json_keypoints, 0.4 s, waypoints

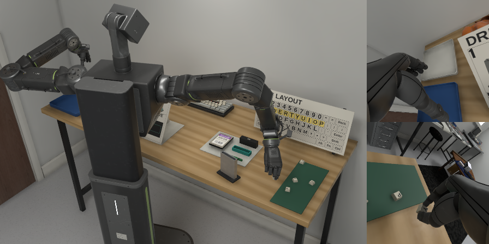R 38 -588 66, 0 0 -100, -95 -32 0, 5, tips 13 26 105, 13 50 106, 5 37 60, -8 34 53, -18 33 48. L 396 382 276, 0 0 -100, -98 -18 0, 81, tips 13 10 103, 18 -89 104, 3 -90 105, -11 -90 102, -24 -88 86. Base. Camera -1190 -652 1096, 79 27 -54, 30 -95 -5
{"right": {"points": [38.7, -588.3, 186.3, 50.2, -584.4, 66.3, 26.4, -592.4, 66.4], "thumb": [12.6, 25.8, 104.5], "index": [13.0, 50.4, 105.6], "middle": [5.0, 36.6, 60.4], "ring": [-8.2, 33.8, 53.3], "little": [-17.8, 33.0, 47.8]}, "left": {"points": [395.7, 381.8, 396.0, 346.3, 373.3, 275.9, 445.4, 391.0, 276.0], "thumb": [12.7, 10.3, 103.3], "index": [17.7, -89.0, 104.3], "middle": [3.3, -89.5, 105.2], "ring": [-10.5, -90.1, 102.1], "little": [-23.7, -87.9, 85.7]}, "base": [0.0, 0.0, 0.000]}

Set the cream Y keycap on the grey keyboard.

{"right": {"points": [121.4, -543.5, 189.9, 127.3, -534.7, 69.9, 114.3, -552.3, 70.0], "thumb": [12.6, 28.0, 104.0], "index": [13.2, 48.6, 105.1], "middle": [5.0, 36.4, 60.1], "ring": [-8.3, 33.9, 53.2], "little": [-17.6, 32.9, 47.7]}, "left": {"points": [396.2, 381.7, 395.8, 346.8, 373.2, 275.8, 445.8, 390.9, 275.9]}}
